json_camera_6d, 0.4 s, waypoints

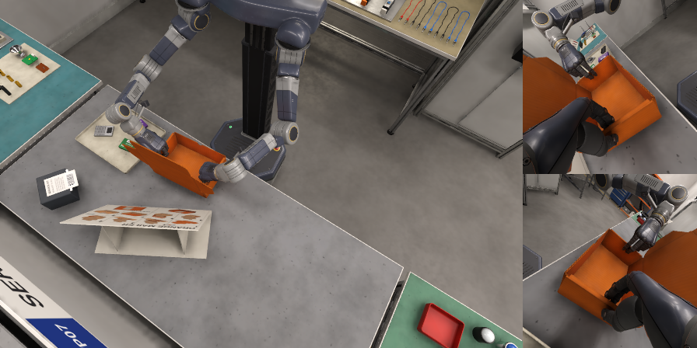R -418 -93 1254, -5 43 90, 89 43 -15, 5, tips 15 36 124, 24 55 126, 6 56 125, -10 43 56, -22 42 51. L -196 15 1217, -6 43 90, 89 43 -15, 5, tips 15 -37 124, 23 -57 125, 6 -57 126, -10 -43 56, -22 -42 50. Base. Camera 1183, 5 -43 -90
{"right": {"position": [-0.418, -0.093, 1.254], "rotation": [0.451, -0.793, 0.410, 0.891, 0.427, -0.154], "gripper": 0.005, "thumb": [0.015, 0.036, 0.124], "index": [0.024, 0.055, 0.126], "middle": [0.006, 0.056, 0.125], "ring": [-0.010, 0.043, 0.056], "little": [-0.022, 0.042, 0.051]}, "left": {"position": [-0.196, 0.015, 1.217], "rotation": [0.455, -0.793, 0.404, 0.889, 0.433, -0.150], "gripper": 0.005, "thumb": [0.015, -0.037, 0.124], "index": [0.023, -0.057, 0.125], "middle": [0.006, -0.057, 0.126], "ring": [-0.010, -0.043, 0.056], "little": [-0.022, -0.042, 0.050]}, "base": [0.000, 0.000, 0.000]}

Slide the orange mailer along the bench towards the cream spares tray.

{"right": {"position": [-0.417, -0.092, 1.254], "rotation": [0.451, -0.793, 0.409, 0.891, 0.428, -0.151], "gripper": 0.000, "thumb": [0.017, 0.052, 0.118], "index": [0.022, 0.046, 0.123], "middle": [0.005, 0.048, 0.122], "ring": [-0.011, 0.044, 0.055], "little": [-0.022, 0.042, 0.051]}, "left": {"position": [-0.194, 0.016, 1.217], "rotation": [0.454, -0.794, 0.404, 0.889, 0.433, -0.148], "gripper": 0.000, "thumb": [0.016, -0.053, 0.119], "index": [0.022, -0.049, 0.123], "middle": [0.005, -0.047, 0.122], "ring": [-0.011, -0.043, 0.056], "little": [-0.021, -0.041, 0.051]}, "base": [0.000, -0.010, 0.002]}
